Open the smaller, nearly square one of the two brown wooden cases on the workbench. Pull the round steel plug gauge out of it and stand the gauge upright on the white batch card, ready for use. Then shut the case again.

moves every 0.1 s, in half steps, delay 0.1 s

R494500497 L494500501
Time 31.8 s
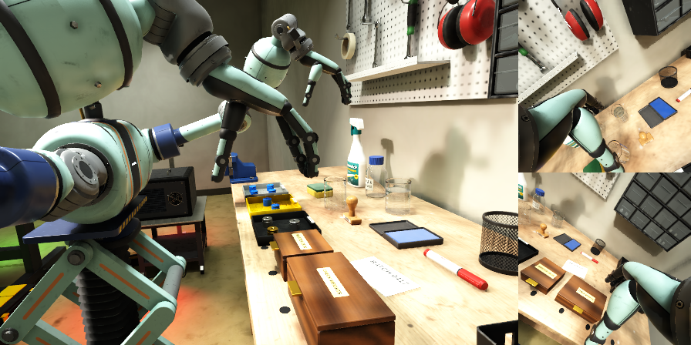C511 R501516350500600499599500513096t515488623i521606624m504606625r487607622e417501295 L548494466500600501401500486096t515512623i521394624m504394625r487393622e477500505

L487506489500500498500t500497501i500503501m500504500r500504500e500506500
L471520475499502494500t500493501i500507501m500507500r500507500e500514518
L454536458499504490500t500490501i500510501m500510500r500510500e499520532
L438550444501506486500t500489500i500510500m500511500r500510500e496520541
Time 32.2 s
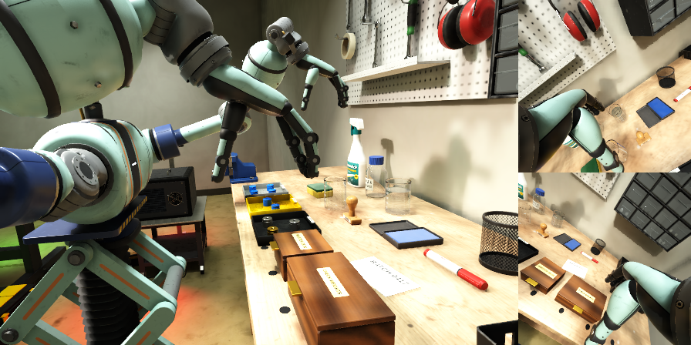C511 R501516350500600499599500513096t515488623i521606624m504606625r487607622e417500296 L544497463503600501401503487092t515507624i521400626m504399625r488399622e477501508

L431560434500506484500t500490500i500510500m500511500r500511500e499526530
L431566430498506484500t500490500i500510500m500511500r500511500e505538514
L435568428498506484500t500489500i500510500m500511500r500511500e512550495
L437566426500508484500t500489500i500511500m500511500r500511500
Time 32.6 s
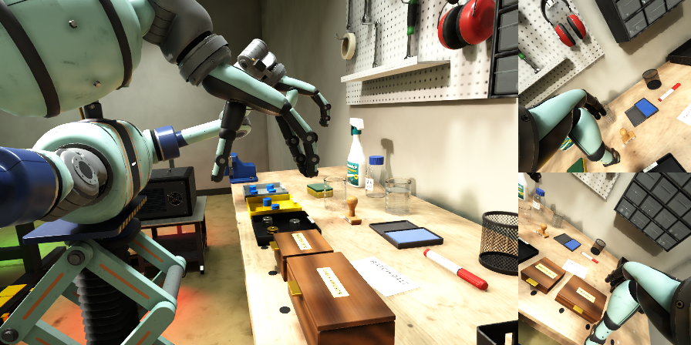C511 R501515350500600499599500513096t515488623i521606624m504606625r487607622e417500296 L531510449516599500402516491066t515494624i521413626m504413625r488413622e477506515

L437568426500508482500t500489500i500511500m500511500r500511500
L439568426500508480500t500490500i500510500m500505500r500506500
L440570425500508480500t500497500i500505500m500505500r500505500
L444570425500508480500t500498500i500503500m500504500r500504500
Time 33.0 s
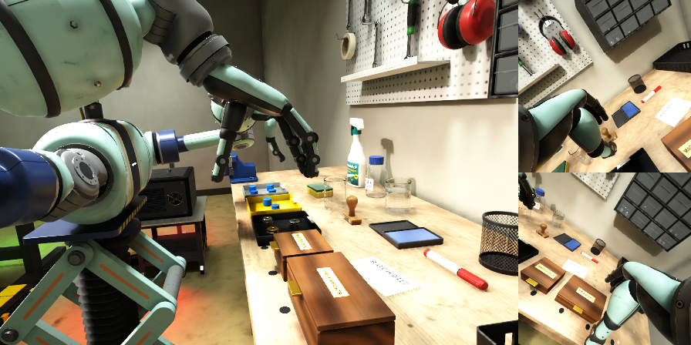C511 R501516350500600499599500513096t515488623i521606624m504606625r487607622e417500296 L519525433530595499405530497041t515481624i521426626m504424625r488424622e479515510

L448572423500508480500m500501500
Re507476507 L452574422500508478500t500490498i500507499m500502499e507538451
Re507476507 L456576422500508478500t500499500i500501500m500501500e505536449
L458576422500508476500t500497500i500502500m500502500
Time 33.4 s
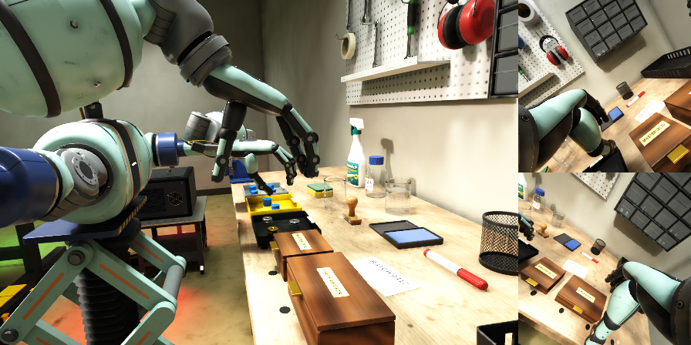C511 R501516350500600499599500513096t515488623i521606624m504606625r487607622e417500296 L510541417545589497411545502032t515476624i521431625m504427625r488428622e481522499

L462576423500510476500t500503501i500497501
L469572427500510476500i500498500
L476560438500508480500e492554457
L484544455500506484500m500499500e489560471
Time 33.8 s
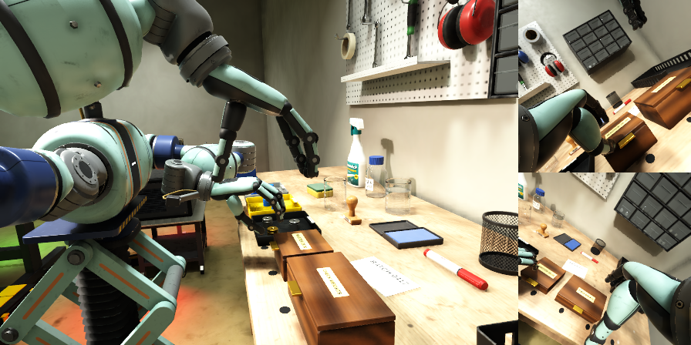C511 R501516350500600499599500513096t515488623i521606624m504606625r487607622e417500296 L503556401560580493420560508034t515478624i521429626m504429625r488428622e481530484

L490526475e491548489
hold
hold
L498498500
